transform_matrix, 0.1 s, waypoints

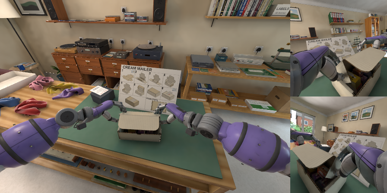R 512 -65 963, 21 62 -76, 83 29 47, 32, tips 15 25 124, 21 72 125, 4 72 125, -13 68 122. L 524 118 965, 13 -64 -76, -79 39 -47, 35, tips 15 -21 125, 21 -72 125, 4 -72 125, -13 -72 122. Base. Head 0 38. Camera 152 0 1374, 79 0 -62, 0 -100 0
right matrix: -0.514 0.832 0.210 0.512 0.729 0.295 0.618 -0.065 0.452 0.471 -0.757 0.963; gripper: 0.032; thumb: 0.015 0.025 0.124; index: 0.021 0.072 0.125; middle: 0.004 0.072 0.125; ring: -0.013 0.068 0.122
left matrix: -0.598 -0.790 0.134 0.524 -0.660 0.391 -0.641 0.118 0.454 -0.472 -0.756 0.965; gripper: 0.035; thumb: 0.015 -0.021 0.125; index: 0.021 -0.072 0.125; middle: 0.004 -0.072 0.125; ring: -0.013 -0.072 0.122
base: 0.000 0.000 0.000
head: 0.001 0.664

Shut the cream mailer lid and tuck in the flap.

right matrix: -0.507 0.837 0.205 0.513 0.732 0.292 0.615 -0.066 0.455 0.462 -0.761 0.962; gripper: 0.016; thumb: 0.016 0.030 0.124; index: 0.021 0.068 0.125; middle: 0.004 0.071 0.125; ring: -0.013 0.067 0.122
left matrix: -0.597 -0.791 0.133 0.525 -0.661 0.391 -0.641 0.117 0.455 -0.471 -0.756 0.964; gripper: 0.033; thumb: 0.016 -0.023 0.125; index: 0.021 -0.070 0.125; middle: 0.004 -0.071 0.125
base: 0.000 0.000 0.001
head: -0.014 0.664
